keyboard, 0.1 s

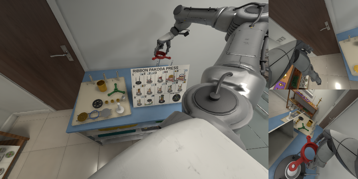R 211 368 674, -1 100 0, -99 -1 -10, 54, tips 11 3 134, 16 97 136, 7 49 68, -11 46 60. L -560 177 175, 0 100 0, 57 0 -82, 104, tips 9 10 133, 25 -112 135, 7 -113 135, -11 -113 131. Base. Head -35 50. Camera 642, 0 77 63, 100 0 0

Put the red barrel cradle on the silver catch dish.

R> d13 f3 w5 x15
